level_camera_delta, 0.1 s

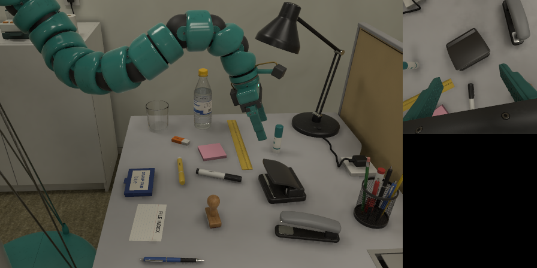R 155 443 787, 37 93 -7, -16 -1 -99, 88. Camera 1396, 0 51 86, 100 -1 0

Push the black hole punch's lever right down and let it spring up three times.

R491493502501500501522
